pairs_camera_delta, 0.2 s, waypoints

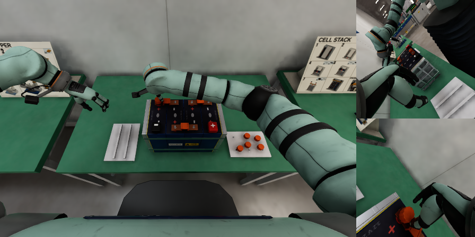R -87 -97 618, 1 54 84, -18 -83 54, 21, tips -3 15 102, 12 60 105, 6 37 62. L -294 -36 524, 0 54 84, -100 1 -1, 38, tips 13 -14 104, 18 -65 105, 3 -65 105. Base. Head 0 54. Camera 704, 0 -54 -84

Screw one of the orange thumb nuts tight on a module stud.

R: position x=-20 y=+27 z=-16 rotation rx=+0.4 ry=-3.4 rz=-4.4 grip=-3 thumb thumb_x=+13 thumb_y=+4 thumb_z=+2 index index_x=+0 index_y=+1 index_z=+0 middle middle_x=+0 middle_y=+0 middle_z=+0 | L: position x=-3 y=+1 z=+0 rotation rx=+0.0 ry=+0.1 rz=-0.1 grip=+1 thumb thumb_x=+0 thumb_y=+0 thumb_z=+0 index index_x=+0 index_y=+0 index_z=+0 middle middle_x=+0 middle_y=+0 middle_z=+0 | base forward=+0 left=+0 turn_left=+0.0
